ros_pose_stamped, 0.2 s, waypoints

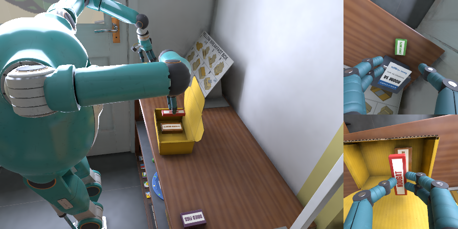R 442 66 890, 16 -2 -99, 8 100 -1, 15, tips 0 -16 144, 12 17 145, -12 14 145. L 394 497 894, 16 8 -98, -47 88 -1, 69, tips 0 44 145, 12 -42 146, -12 -42 146. Base. Camera 188 -774 1533, 23 76 -61, 97 -22 8
right_pose: {position: {x: 0.4419, y: 0.0665, z: 0.8903}, orientation: {x: 0.042, y: 0.996, z: -0.006, w: 0.080}}
right_gripper: {position: 0.0149}
right_thumb: {thumb_x: 0.0000, thumb_y: -0.0163, thumb_z: 0.1439}
right_index: {index_x: 0.0115, index_y: 0.0170, index_z: 0.1453}
right_middle: {middle_x: -0.0115, middle_y: 0.0145, middle_z: 0.1446}
left_pose: {position: {x: 0.3943, y: 0.4969, z: 0.8940}, orientation: {x: -0.240, y: 0.967, z: 0.019, w: 0.086}}
left_gripper: {position: 0.0688}
left_thumb: {thumb_x: 0.0000, thumb_y: 0.0438, thumb_z: 0.1454}
left_index: {index_x: 0.0115, index_y: -0.0420, index_z: 0.1464}
left_middle: {middle_x: -0.0115, middle_y: -0.0421, middle_z: 0.1464}
base: {forward: 0.0000, left: 0.0000, turn_left: 0.000}

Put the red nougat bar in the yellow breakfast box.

right_pose: {position: {x: 0.4422, y: 0.0767, z: 0.8903}, orientation: {x: 0.041, y: 0.996, z: -0.003, w: 0.083}}
right_gripper: {position: 0.0002}
right_thumb: {thumb_x: 0.0000, thumb_y: -0.0104, thumb_z: 0.1418}
right_index: {index_x: 0.0115, index_y: 0.0120, index_z: 0.1436}
right_middle: {middle_x: -0.0115, middle_y: 0.0115, middle_z: 0.1438}
left_pose: {position: {x: 0.3942, y: 0.4968, z: 0.8931}, orientation: {x: -0.237, y: 0.968, z: 0.018, w: 0.085}}
left_thumb: {thumb_x: 0.0000, thumb_y: 0.0435, thumb_z: 0.1454}
left_index: {index_x: 0.0115, index_y: -0.0429, index_z: 0.1464}
left_middle: {middle_x: -0.0115, middle_y: -0.0424, middle_z: 0.1465}
base: {forward: -0.0006, left: -0.0002, turn_left: 0.000}
